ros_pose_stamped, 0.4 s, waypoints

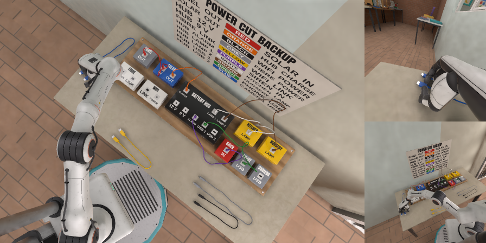R 325 667 1, -36 0 -93, -17 98 6, 2, tips 24 50 155, 26 81 157, 9 64 90, -14 61 80, -31 60 72. Base. Camera 529 49 1277, 7 13 -99, 86 -51 0
pose: {position: {x: 0.3248, y: 0.6670, z: 0.0009}, orientation: {x: 0.087, y: -0.979, z: -0.014, w: 0.185}}
gripper: {position: 0.0016}
thumb: {thumb_x: 0.0243, thumb_y: 0.0496, thumb_z: 0.1546}
index: {index_x: 0.0256, index_y: 0.0810, index_z: 0.1569}
middle: {middle_x: 0.0092, middle_y: 0.0638, middle_z: 0.0895}
ring: {ring_x: -0.0142, ring_y: 0.0609, ring_z: 0.0800}
little: {little_x: -0.0308, little_y: 0.0598, little_z: 0.0722}
base: {forward: 0.0000, left: 0.0000, turn_left: 0.000}

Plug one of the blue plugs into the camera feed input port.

pose: {position: {x: 0.3244, y: 0.6668, z: 0.0094}, orientation: {x: 0.087, y: -0.979, z: -0.015, w: 0.185}}
gripper: {position: 0.0000}
thumb: {thumb_x: 0.0259, thumb_y: 0.0577, thumb_z: 0.1515}
index: {index_x: 0.0272, index_y: 0.0735, index_z: 0.1534}
middle: {middle_x: 0.0092, middle_y: 0.0638, middle_z: 0.0890}
ring: {ring_x: -0.0144, ring_y: 0.0613, ring_z: 0.0797}
little: {little_x: -0.0302, little_y: 0.0598, little_z: 0.0720}
